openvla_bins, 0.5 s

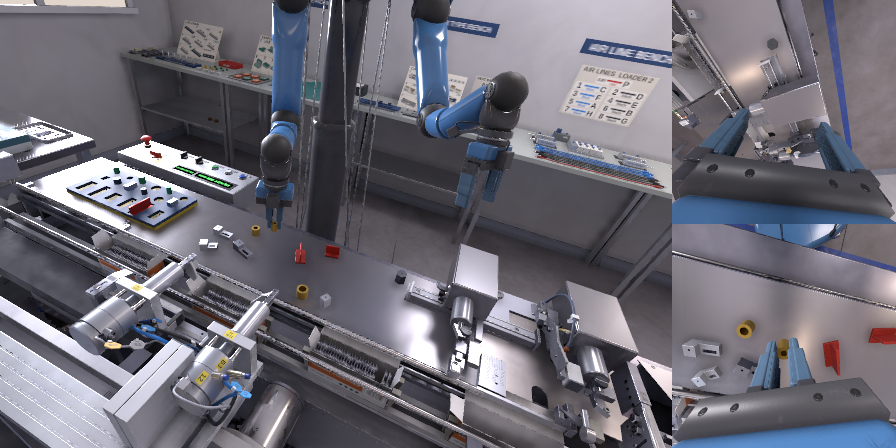R -175 -4 930, -13 81 58, 99 11 7, 17. L 315 -57 733, -10 91 40, 81 -16 57, 94. Base. Camera 1523, 12 -81 -58

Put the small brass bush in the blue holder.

94 109 133 128 128 128 1 128 128 128 128 128 128 255 128 128 128
